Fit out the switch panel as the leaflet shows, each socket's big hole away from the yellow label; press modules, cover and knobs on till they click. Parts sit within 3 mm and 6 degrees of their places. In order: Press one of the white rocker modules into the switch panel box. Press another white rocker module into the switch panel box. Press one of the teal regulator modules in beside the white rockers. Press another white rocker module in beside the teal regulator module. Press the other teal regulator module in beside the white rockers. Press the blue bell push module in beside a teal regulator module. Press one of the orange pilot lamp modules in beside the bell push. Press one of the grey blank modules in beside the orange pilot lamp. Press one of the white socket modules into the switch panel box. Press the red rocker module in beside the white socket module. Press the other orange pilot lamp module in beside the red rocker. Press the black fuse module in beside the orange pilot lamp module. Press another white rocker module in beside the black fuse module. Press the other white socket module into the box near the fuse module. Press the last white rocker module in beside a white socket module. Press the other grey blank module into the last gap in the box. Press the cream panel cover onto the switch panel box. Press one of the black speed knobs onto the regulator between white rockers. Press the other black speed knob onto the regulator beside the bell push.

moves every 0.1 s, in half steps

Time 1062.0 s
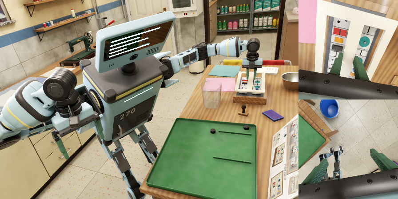C529 R431609384500600501422500437110e363590392 L636667573499600500591501459028e563618596

L522520539
L513514525
L508506512
L504502504
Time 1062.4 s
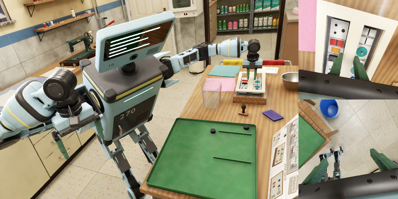C529 R431609384500600501422500437110e363590392 L639670577499600500591501459028e564618595

L500500502
hold
hold
L500508500
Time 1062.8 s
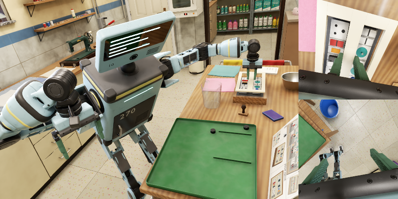C529 R431609384500600501422500437110e363590392 L639670578499600500591501459028e564618595

L500516500498500502500
L500522500
L498520498
L498516498500498500500
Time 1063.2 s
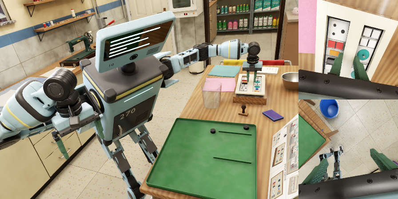C529 R431609384500600501422500437110e363590392 L638675577498600500591501459028e564618595

L500510500500496500500
L500504500500502500500
L500502500500506500500
L500502500500500500500
